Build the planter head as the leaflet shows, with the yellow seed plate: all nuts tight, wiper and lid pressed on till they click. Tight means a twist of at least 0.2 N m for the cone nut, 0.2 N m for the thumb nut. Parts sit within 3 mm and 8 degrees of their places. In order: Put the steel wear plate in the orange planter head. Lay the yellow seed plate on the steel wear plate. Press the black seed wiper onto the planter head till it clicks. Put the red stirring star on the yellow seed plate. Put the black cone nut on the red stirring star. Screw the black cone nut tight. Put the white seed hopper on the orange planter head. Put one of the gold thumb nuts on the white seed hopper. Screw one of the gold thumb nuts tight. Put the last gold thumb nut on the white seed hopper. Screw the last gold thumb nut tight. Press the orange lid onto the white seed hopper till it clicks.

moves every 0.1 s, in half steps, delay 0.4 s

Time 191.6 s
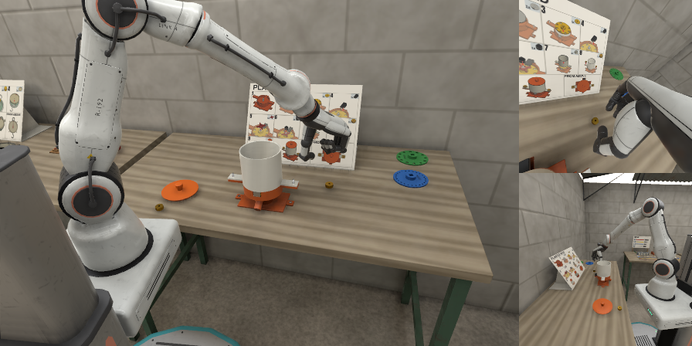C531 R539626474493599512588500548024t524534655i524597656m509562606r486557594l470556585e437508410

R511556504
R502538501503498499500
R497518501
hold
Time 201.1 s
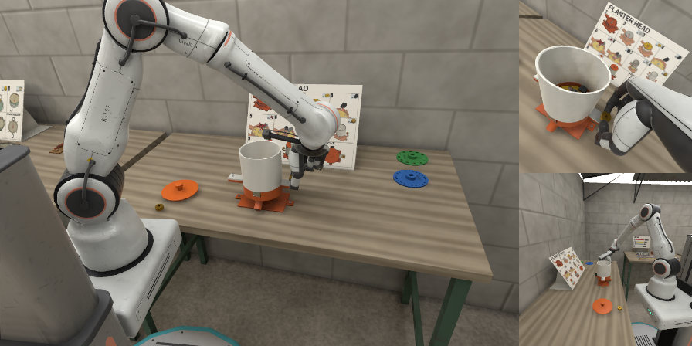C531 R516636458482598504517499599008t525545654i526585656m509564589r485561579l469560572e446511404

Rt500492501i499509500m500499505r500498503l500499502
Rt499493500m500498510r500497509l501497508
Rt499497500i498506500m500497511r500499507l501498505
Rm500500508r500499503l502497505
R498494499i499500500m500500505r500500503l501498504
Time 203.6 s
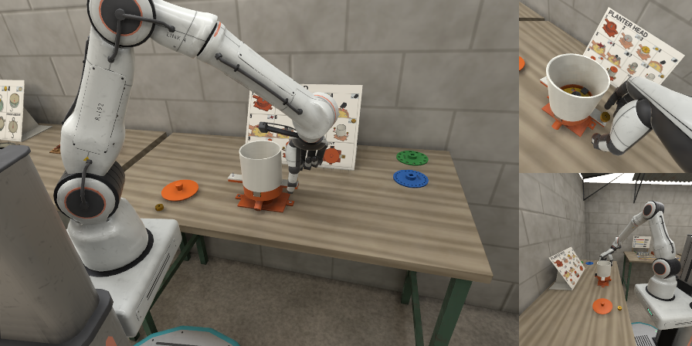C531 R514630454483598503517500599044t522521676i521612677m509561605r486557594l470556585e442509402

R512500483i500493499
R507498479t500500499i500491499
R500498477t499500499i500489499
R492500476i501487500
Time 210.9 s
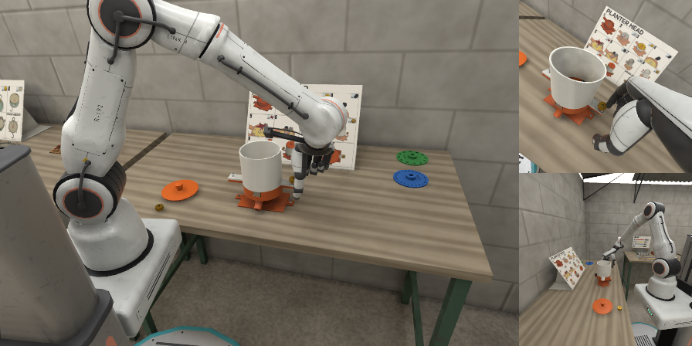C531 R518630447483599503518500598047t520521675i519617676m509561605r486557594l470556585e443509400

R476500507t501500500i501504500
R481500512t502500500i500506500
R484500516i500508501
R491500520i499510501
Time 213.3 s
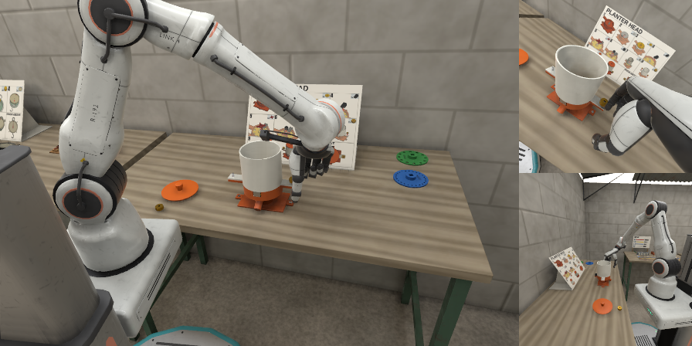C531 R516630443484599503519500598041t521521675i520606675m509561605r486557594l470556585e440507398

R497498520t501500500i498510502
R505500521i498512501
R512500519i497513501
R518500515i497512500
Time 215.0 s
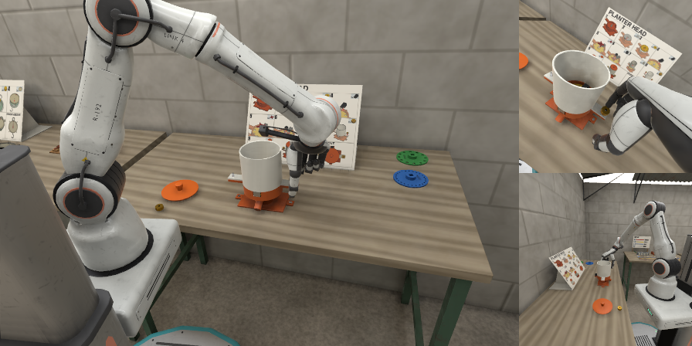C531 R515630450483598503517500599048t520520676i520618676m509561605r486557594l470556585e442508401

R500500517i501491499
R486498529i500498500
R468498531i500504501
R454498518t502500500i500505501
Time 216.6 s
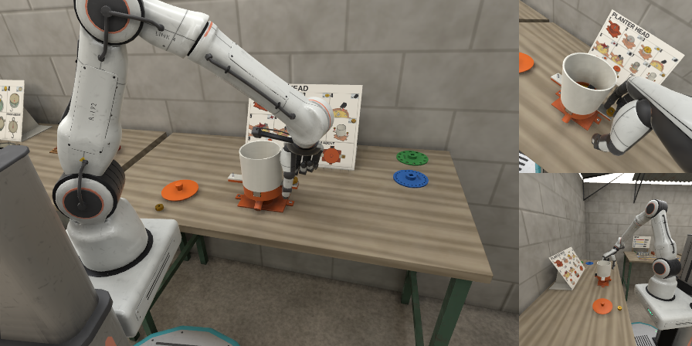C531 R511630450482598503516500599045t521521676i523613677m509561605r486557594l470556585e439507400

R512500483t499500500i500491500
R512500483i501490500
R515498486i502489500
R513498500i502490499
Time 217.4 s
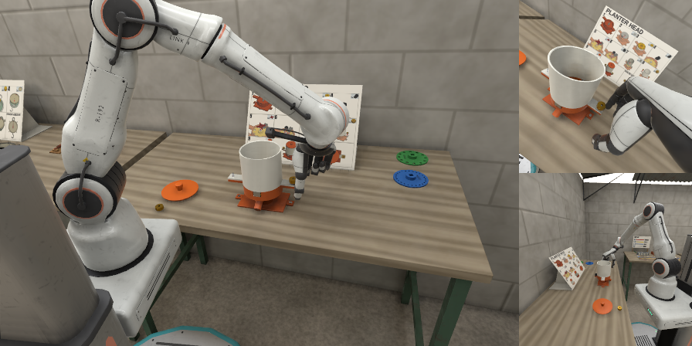C531 R519630447483598503517500599045t521520676i520611676m509561605r486557594l470556585e444510400

R452498498i500503500
R459498483i500501500
R477500475i500499500
R497500480
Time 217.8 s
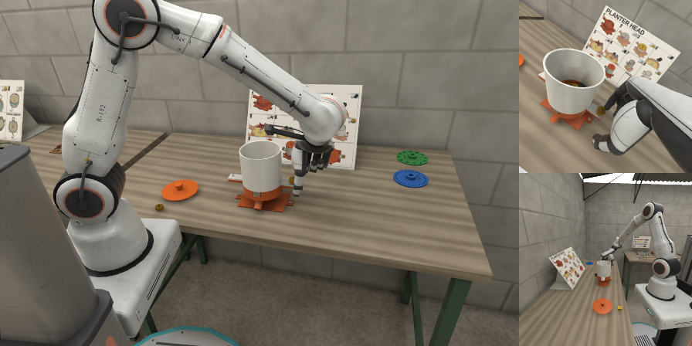C531 R517630452482598503517500599044t520521676i522610676m509561605r486557594l470556585e443509402

R509498493
R516498503
R518498509
R521498507
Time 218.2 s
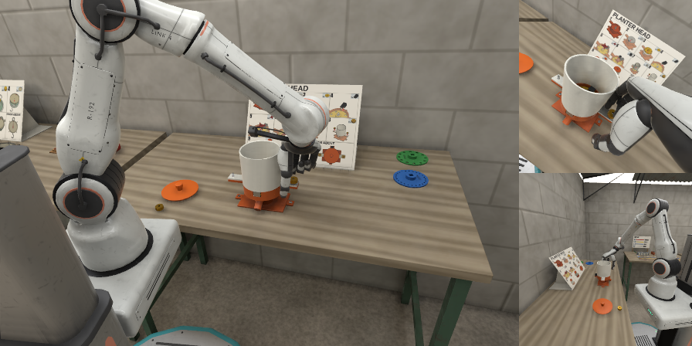C531 R509630451484599503517500599045t521521676i521613676m509561605r486557594l470556585e437506400

R524498504i497500500
R524498498
R520498492i498496499
R515500486i499494499
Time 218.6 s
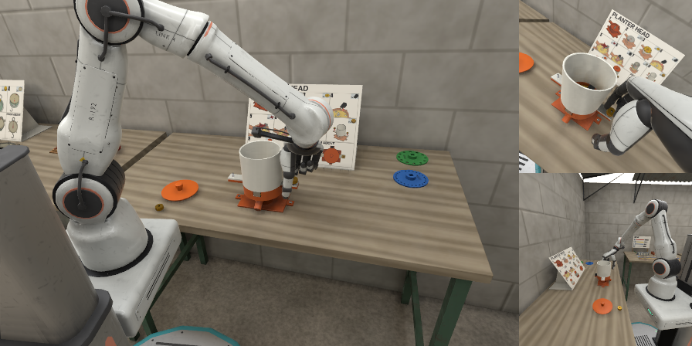C531 R511630450482598503516500599045t521521676i523612677m509561605r486557594l470556585e439507400

R512498483i500492499
R512498483t499500500i501491499
R515498486i502489499
R513500500i502490500
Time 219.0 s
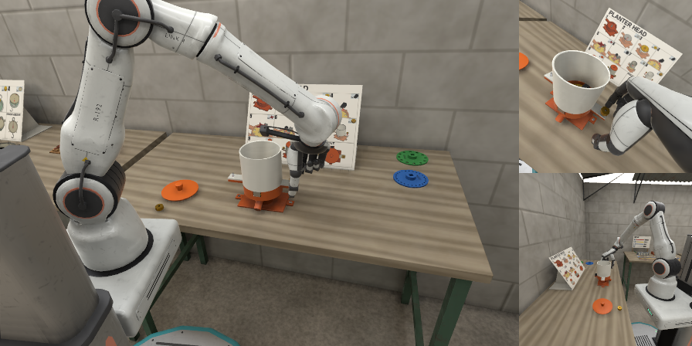C531 R515630450483598503516500599048t521521676i520617677m509561605r486557594l470556585e442509401

R505500521
R492496540i500502501
R475490553i500505501
R469486546t501500500i500505500
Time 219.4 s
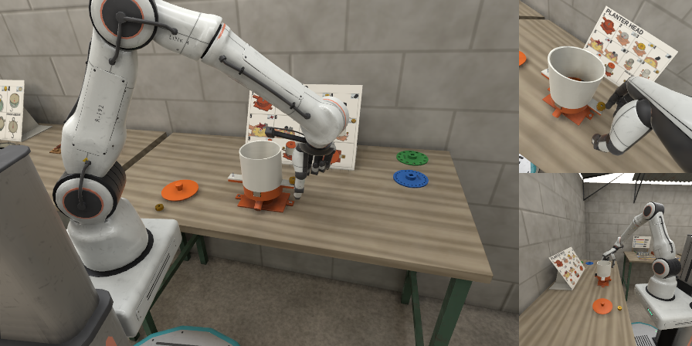C531 R519630447483598503517500599045t521520676i520612675m509561605r486557594l470556585e444509400

R481486525
R494490506
hold
hold
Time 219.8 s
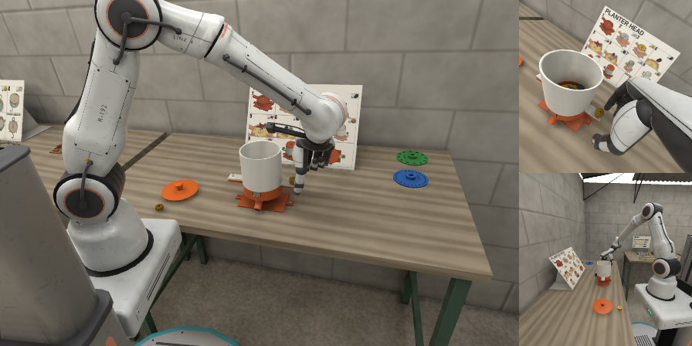C531 R518629455482598503517500599044t520520676i521609676m509561605r486557594l470556585e444510402

hold
Ri500502501m500500501
Rt500493502i502510503m499501513
Rt500480502i506517503m498516544
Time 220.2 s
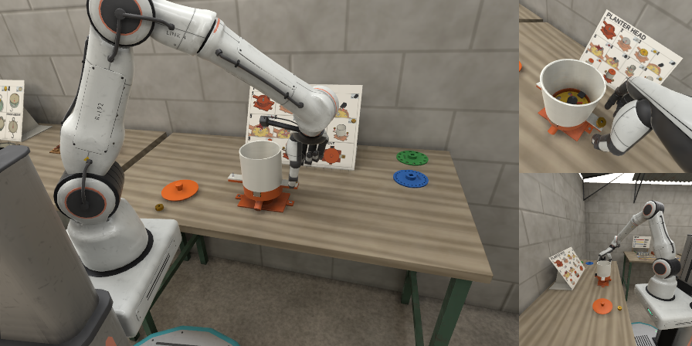C531 R515628458483599503517500599045t521520676i521612676m509561605r486557594l470556585e441508403

R498498499t501475501i509524501m498556565
Rt501477499i508521499m501574551
Rt500484497i506513499m502562522
Ri503508498m502533503
Rm501514499
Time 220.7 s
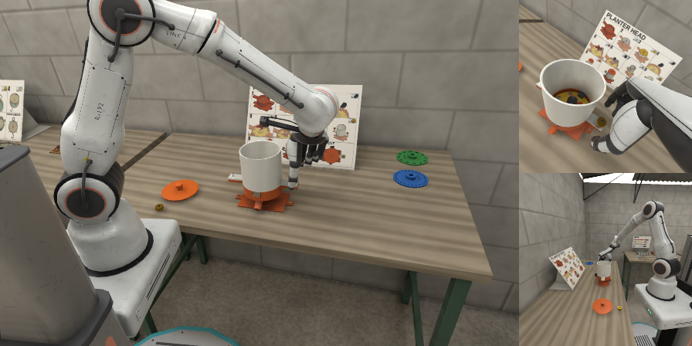C531 R515628458483598503517500599054t521515677i523620679m508561616r486557594l470556585e441508403

hold
Rt500499500m500502500
hold
hold
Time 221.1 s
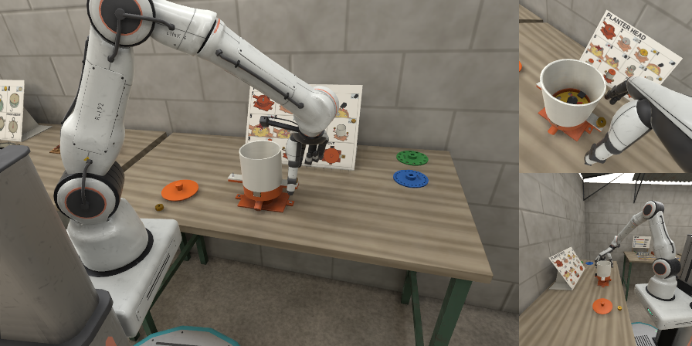C531 R515628458483598503517500599136t522486675i533646678m509644679r486557594l470556585e441508403

R498500499504502489500t500509502i500494501m500497500
R497502497507502479500t500514502i500488501m500492500
R495502496503500484500t500516501i500486501m500488500
R496502499t500511500i501488500m500488500
R498504499t500510500i501489500m500488500
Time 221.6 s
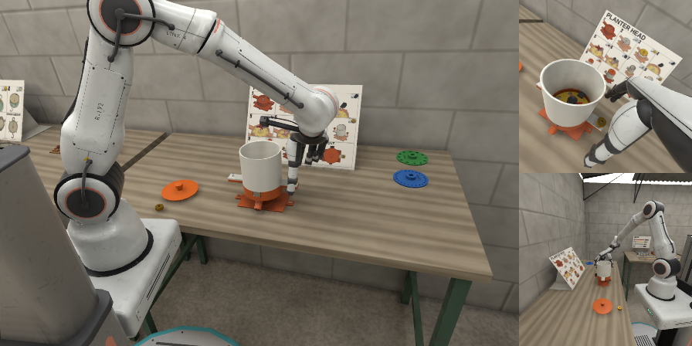C531 R515627458483598503517500599136t521484675i533648677m509649678r486557594l470556585e441508403

R498504499t500512500i500489500m500488500
R498504499t500512500i500488500m500488500
R498502499500498500500t500510500i500488500m500488500
R500502500500488500500t500509500i500488500m500488500
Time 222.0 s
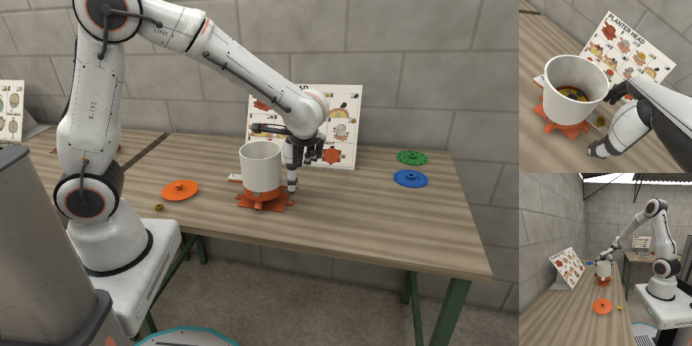C531 R516628458493600506517496598111t522502677i533632678m509637678r486557594l470556585e437506402

R500502500500476500500t500509500i500488500m500488500
R497504501502470501500t500509500i500488500m500488500
R499504502502470501500t500509500i500487500m500488500
R500502500500470500500t500510500i500494500m500488500
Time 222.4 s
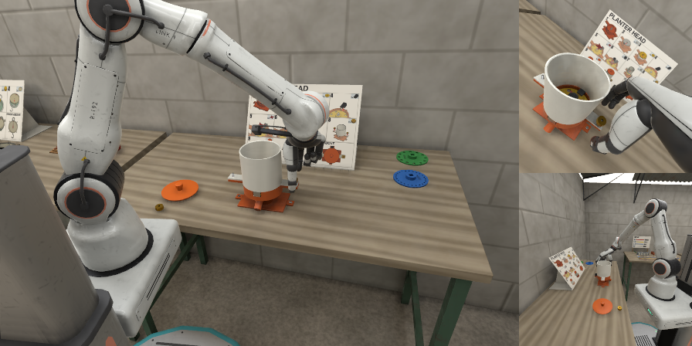C531 R515629458492600505517496599081t522516677i534616678m509620678r486557594l470556585e438507402

R498500499500472500500t500510500i500494500m500494500
R497498501499484502500t500504500i500497500m500495500
Rt500504500m500496500
Rt500507498i499496499m500496499r500500499l500500499
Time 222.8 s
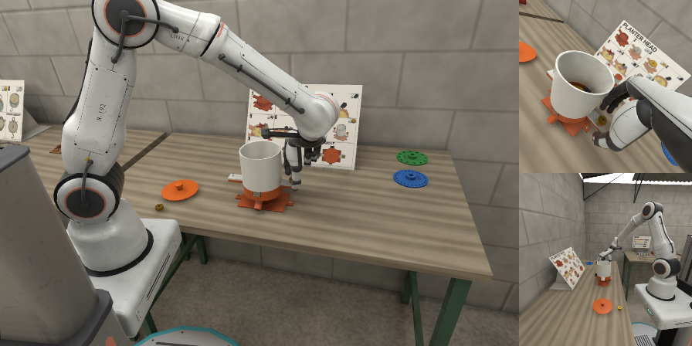C531 R516630458492600505496495600053t522528677i534600678m509604678r486557594l470556585e444510403

R498500499t500503500i500497500m500498500r500499500l500499500
Rt500504500i500495500m500495500
Ri500496500r500500501l500500501
Rt500505500i500495500m500495500
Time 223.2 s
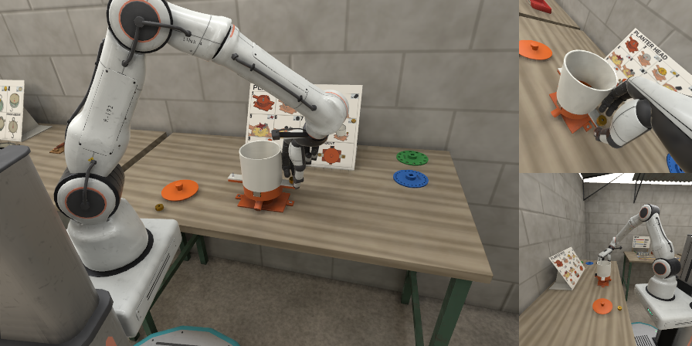C531 R516630458491600503483495598038t522536677i534594678m509595678r486557594l470556585e447512405

Rt499504500i500495500m500495500
Rt499504500i500495500m500495500
Rt500499500i500495500m500495500
Ri500500499m500495500
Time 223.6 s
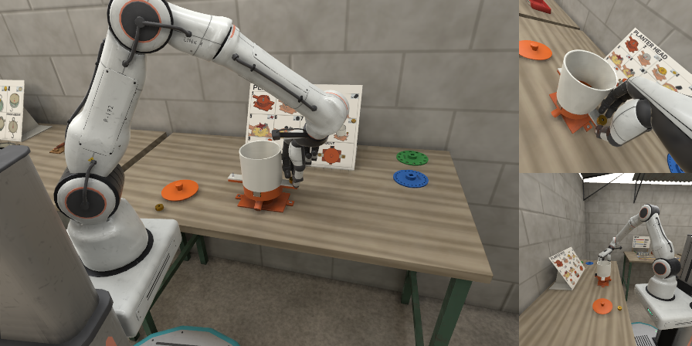C531 R516630458491600503483495598026t522542677i533589678m509590678r486557594l470555585e448512405

Rt501508498i499496499m500497499r500500499l501500499
Rt502521494i498491497m499494496r500500496l501501496
Rt502524493i498489497m499492495r500500496
Rr500500496l501501496
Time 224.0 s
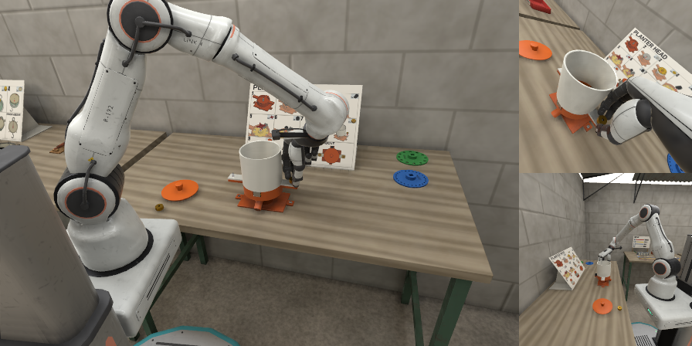C531 R516630458491600503483495599019t521544677i534584678m509585678r486557594l469555585e448512405

R497498501500502500500i498489496m500492497r500500496l501501496
R497498501500514500500r500500496
R498498499501528498500t502523493i498488496r500501496l500501497
R498498499501534498500t503526491i497487495m500491495r500501496l500501497
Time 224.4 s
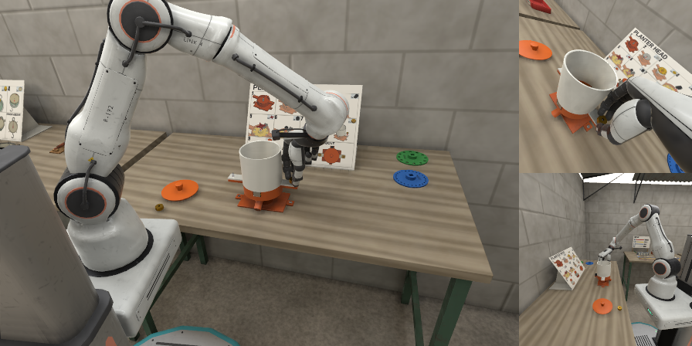C531 R516630458491600503483495599016t521546676i534583678m508583677r486557591l470556582e448512405

R498498499501536498500t504529490i497486495m500489495r500501496l500501497
R498498499500536500500t505530489i497485494m499488494r500501496l500501497
R498498499500536500500l500501497
R498498499501534498500r499502498
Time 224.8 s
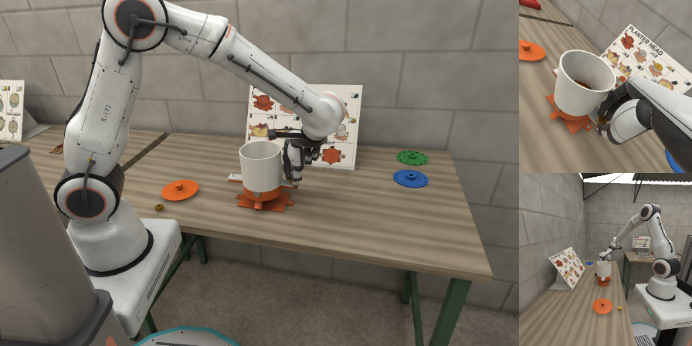C531 R516630458491600504494495600015t520547676i534583678m509582677r486557586l470557577e445510404

R498498499499534497500
R497498501499536497500
R497498501501536498500t506529490m500488495r500502499
R500498500501534498500
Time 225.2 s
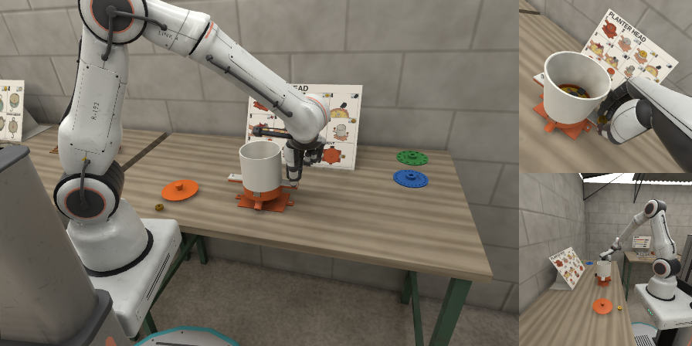C531 R515630457492599506521496598014t520547676i534582678m508582677r486559581l469559573e438507402

R500498500501534498500
R500498500499536497500t508529490
R500498500499536497500
R500498500501536498500
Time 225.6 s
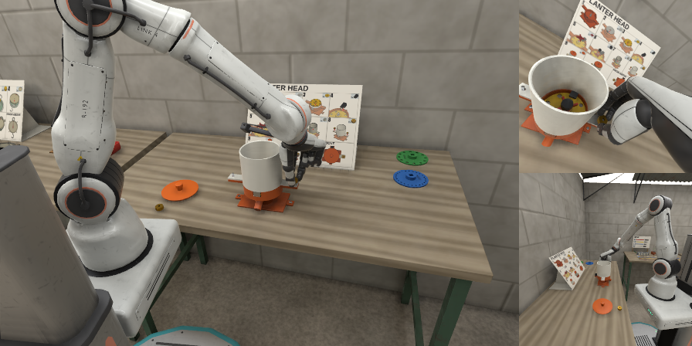C531 R515630457494599508546496589014t518547676i535582677m508583677r486560580l469559572e430504401

R500498500500532500500
R501498498498520499500t509530490
hold
R503498499
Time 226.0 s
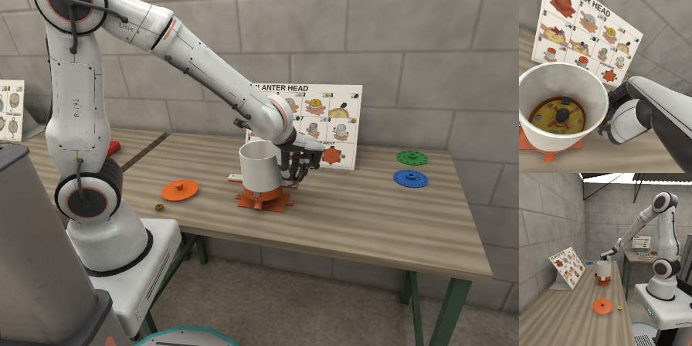C531 R515630457497600509567496574014t518547676i535582677m508583677r486561579l469559572e423502401

Rt510529489m500486493
R500500500
hold
hold
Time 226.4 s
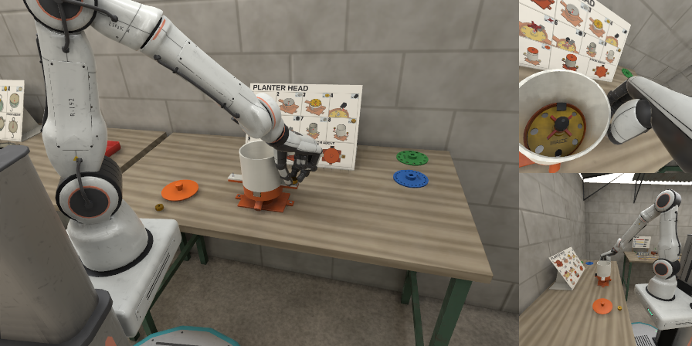C531 R515630458498600509578496563014t518548676i535581677m508584678r486561579l469559572e420501400

Rt511529489
hold
hold
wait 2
Rt510528490
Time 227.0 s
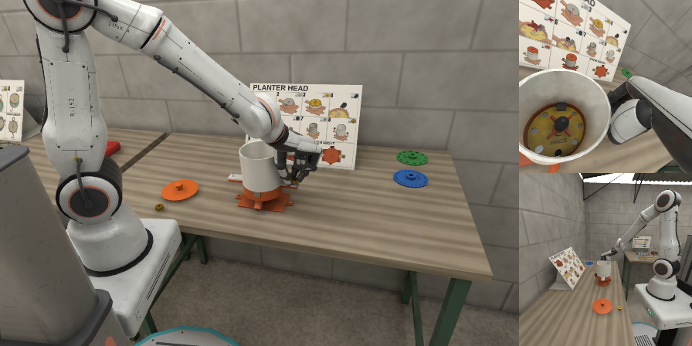C531 R515630457498600509578496563014t519548676i535582677m509584677r486561579l469559572e420501400

Rt505514496i498493498m499493497
Rt499500500i500501500m500500501
Rt499499500m500501500
Rt500499500i500502500m500502500
R498500499t500499499m500502499
Rt500498500i500503500m500503500
Rt501493500i500510500m500507500r500500504l500499502
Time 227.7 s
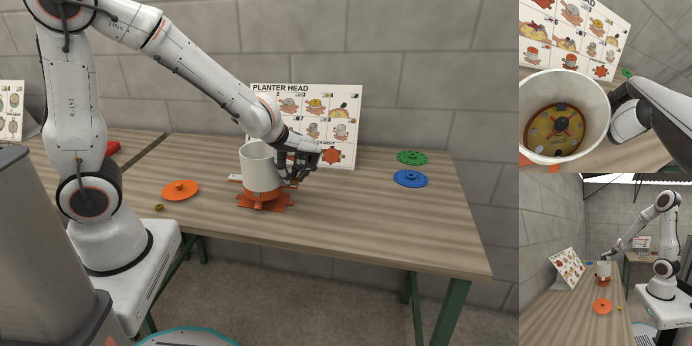C531 R515630458498600509578495563016t520546676i535582678m509585678r486561579l469559572e420501400

Rt501495500i499509500r500499506l501497508
Rt501497500i499505500r500497510l500498505
Rr500498505l501497505
R500498500500492500500r500500503l501498504
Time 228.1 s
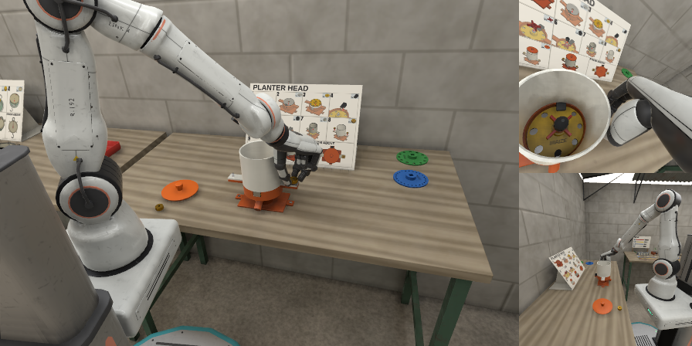C531 R515630457498600509578496563022t520543676i535586678m509588678r486561580l469559572e420501400

R501498498500478500500r500500503
R503498499500470500500l501500503
R502498501500468500500r500499502
R500498500502466501500r500499502l500501502
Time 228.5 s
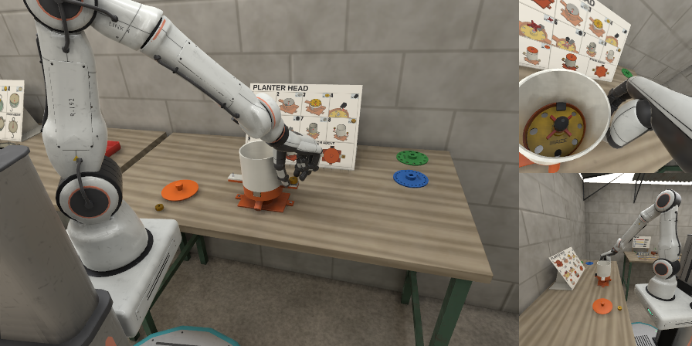C531 R515630457498600509577496563033t521539676i534593678m509593678r486559589l469555580e420501400

R500498500502466501500
R500500500500468500500
R500500500499468502500
R500500500499468502500
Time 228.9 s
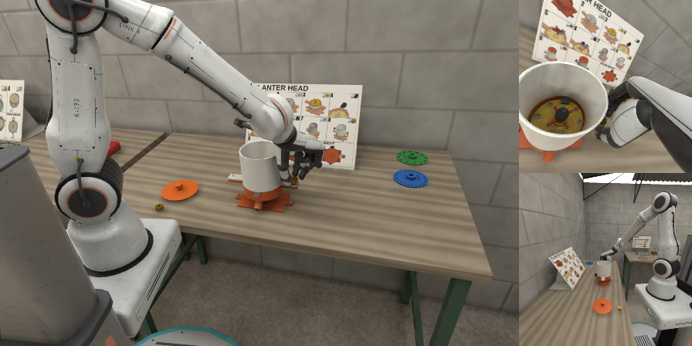C531 R516630457497600508561496579033t521539676i534593678m509593678r486558592l470555583e424502401

R500500500501468503500
R498500499502476501500
R498500499
hold
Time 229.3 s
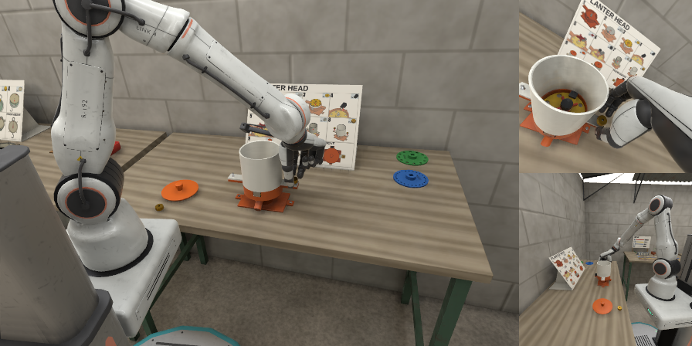C531 R516630457495600507539496592033t521539676i534593678m509593678r486558593l470555585e431504401

R498498499499500502500
hold
hold
R497500501500498500500
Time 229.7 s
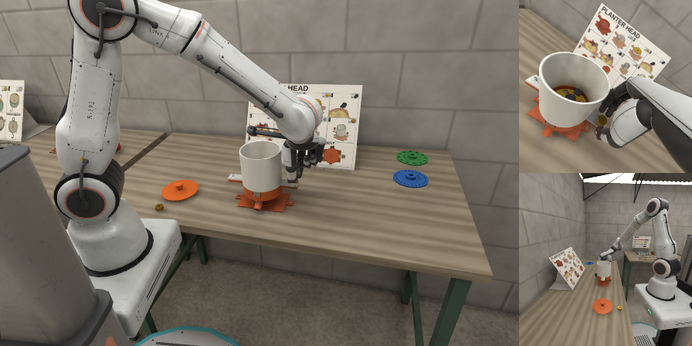C531 R516630458494600507526495596033t521539676i534593678m509593678r486558593l470555585e435506402

R499500502500488500500
R499498502500478500500
R500498500500472500500
R498500499500472500500
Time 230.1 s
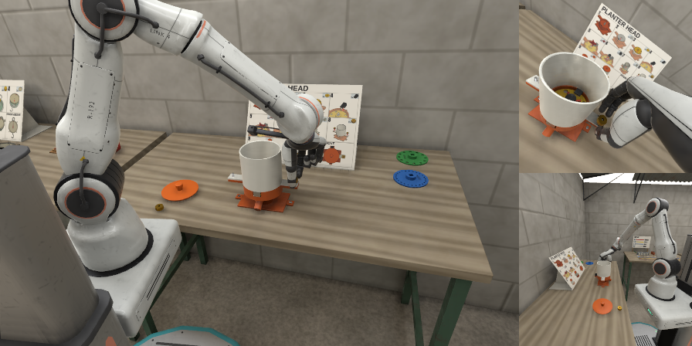C531 R516630457493600506526496596033t521539676i534593678m509593678r486558593l470555585e436506402

R500500500500472500500
R500500500500472500500
R499498502499472502500
R497498501499474502500
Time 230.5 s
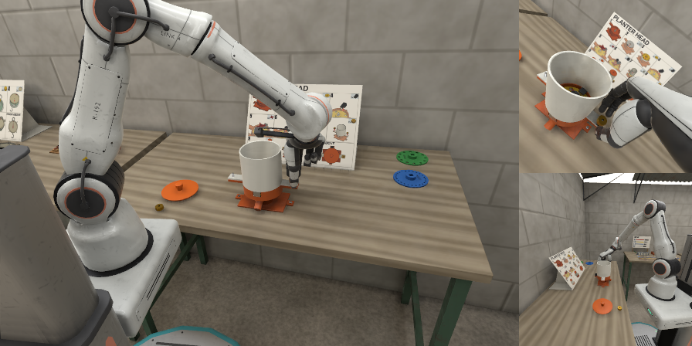C531 R516630458492600505509496599033t521539676i534593678m509593678r486558593l470555585e440508403

R497500501500484500500
R498500499
hold
Rt501502500i500498500m500497500
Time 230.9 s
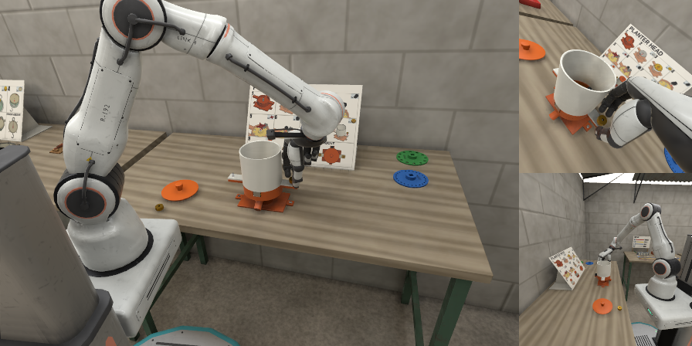C531 R516630458492600503488496599033t521539676i534593678m509593678r486558593l470555585e445511404

Rt501504500i500496500m500495500
Ri500496500
Rt500503500i500496500m500495500
Rt500503500i500496500m500495500
Rt500503500i500496500m500495500
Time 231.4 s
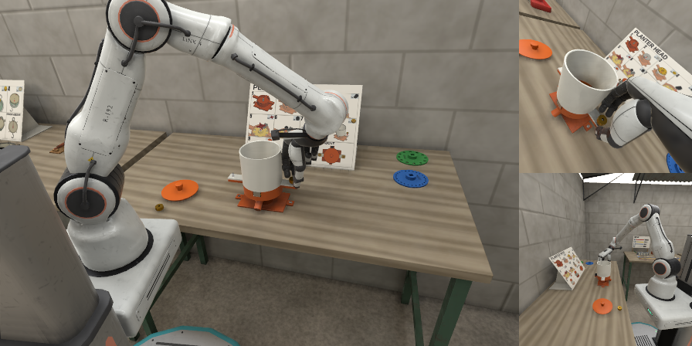C531 R516630458492600503483496598032t521539676i534593678m509593678r486558593l470555585e447512405

Rt500503500i500496500m500495500
Rt500499500i500496500m499500500
R498498499500502500500i500495500
R498498499500514500500t501510497i499496498m500494497r500500499l500500499
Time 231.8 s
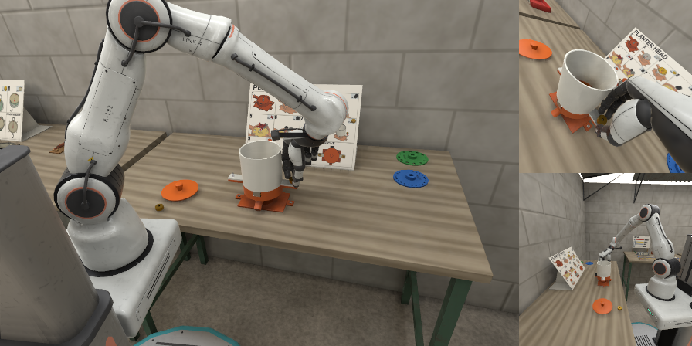C531 R516630458491600503483496599021t522544676i534587678m509586678r486558593l470555585e447512405

R498498499500528500500t502520495i498492497m500489496r500500496l501500496
R499498497500534500500l501501496
R498498499500534500500t503520494i498491497m499490496r500500496l501501496
R498498499501536498500t504522493i497490496m499488495r500500496l501501496
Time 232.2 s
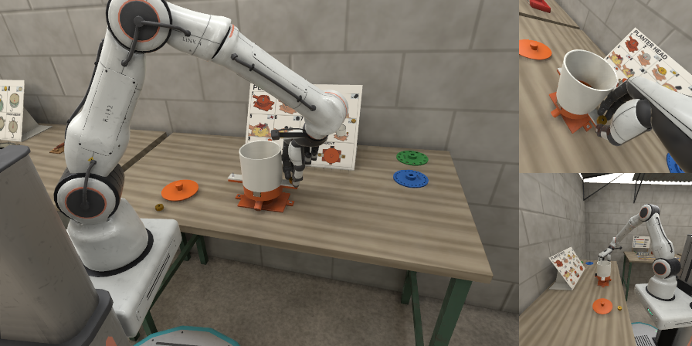C531 R516630458491600503484496599019t521544676i534584678m508585678r486558593l470555585e447512405

R498498499501536498500t505519494i498491497m499490496r500500496
R498498499501536498500t507522493i498490496m500488495r499501496l500501497
R500498500501534498500t509525492i497489496m500486494r499501496l500501497
R498498499501534498500t507526491i497488496m499487494r500501496l500501497
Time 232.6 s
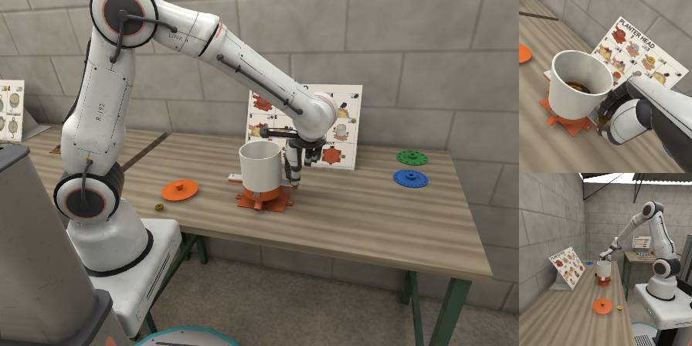C531 R516630458491599505507496600015t519547676i534583678m509583678r486558589l470556580e442509403

R498498499499536497500t507524492i498490496m499488494r500501497l500501497
R497498501499536497500t507521493i498490496m499490495r500502497
R497498501500534500500t508524492i497488495m500490495l500501498
R497498501500534500500t510527490i497487495m499488494r499502499
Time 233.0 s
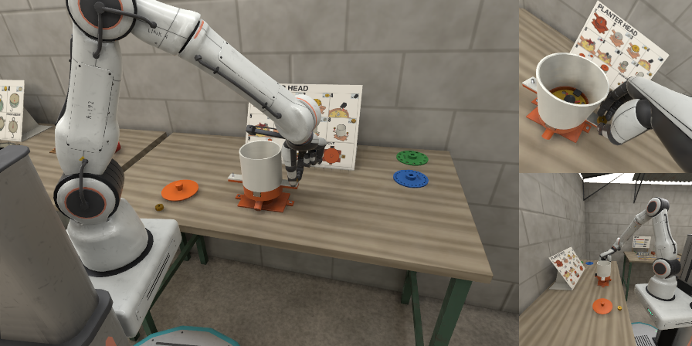C531 R516630458493599507533495594012t519548676i534581677m509581678r486558583l470558576e434505402

R497498501499534497500
R497498501499536497500t512527490
R497498501501534498500t513527491i496486495
R499498502500522500500
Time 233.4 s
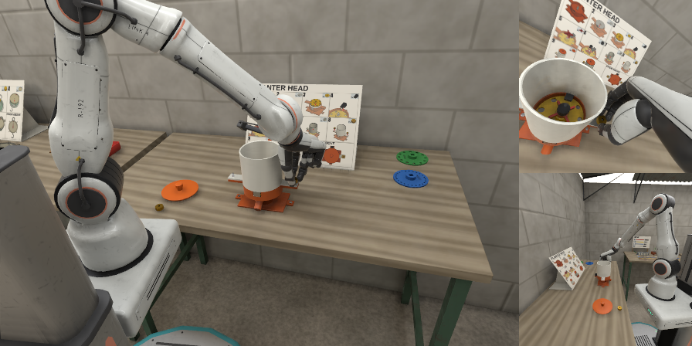C531 R516630457495599509557496582013t517548675i534583677m509581677r486560580l469559572e427503401

hold
R499498502
Rt515527491
Rt512521494i497489496m500490496
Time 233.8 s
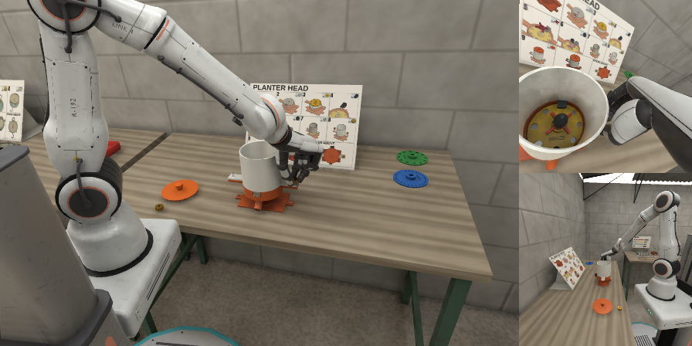C531 R515630457498600510576495565012t516549675i535583677m508581677r485561579l469559572e421501400

Rt504507499i499496499m500497499
Rt500499500i500501500m500501500
Ri500501500
Rt501499500i500502500m500502500
Rt501499500i500502500m500502500
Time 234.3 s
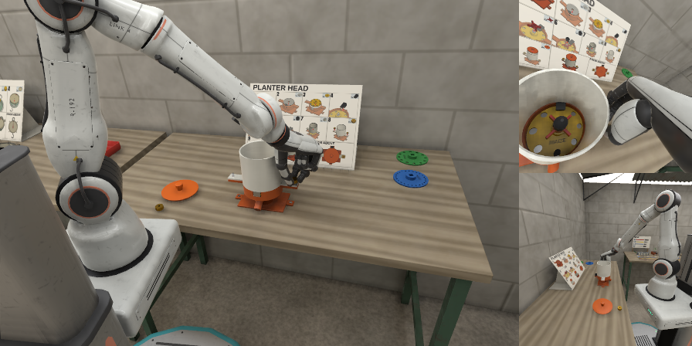C531 R515630457498600509578496563013t516548676i535583678m508581678r485561579l469559572e420501400

Rt502495500i500506500m500508500r500499502l500499502
Rt505492500i499508500m500510500r500500505
Rt505494500m501507500r500498505l500499506
Rt503498500m501503500r501495506l502496506
R498498499501498498500t502501501r501497506l501498507
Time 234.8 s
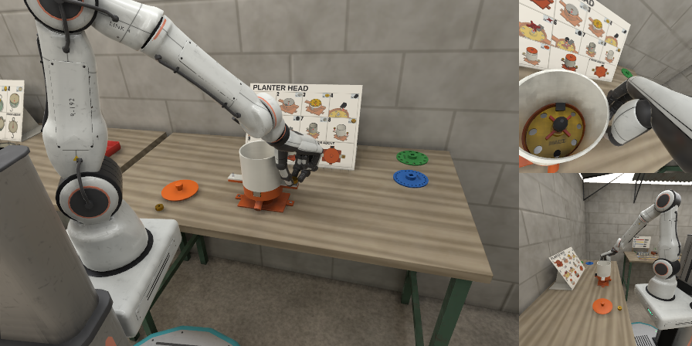C531 R515630457498600509578496563018t515545676i535585678m508584678r485561579l469559572e420501400

R500498500500486500500r500498505l501499506
R500500500500474500500
R500500500500468500500r500500503
R498500499500466500500l500500501
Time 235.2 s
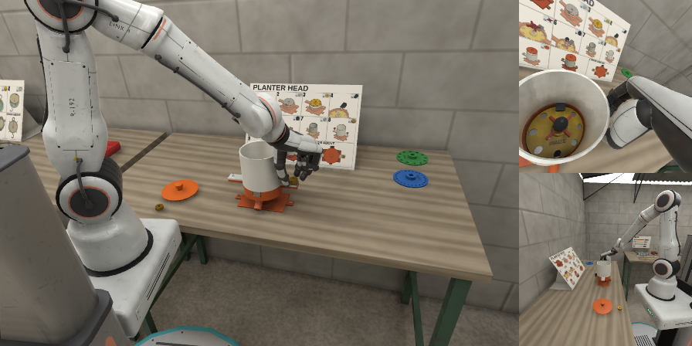C531 R515630457498600509578496563034t520538676i534593678m509593678r486558586l469556578e420501400

R500498500500468500500r500501502
R500500500501468503500
R500500500501468503500
R500500500500468500500
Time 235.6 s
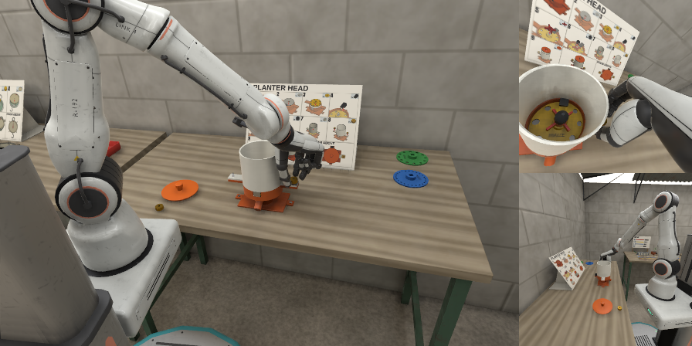C531 R515630458497600509566495575033t521539677i534593678m509593678r486556591l470555584e423502401

R500498500500468500500
R500498500501470503500
R500500500501480503500
hold
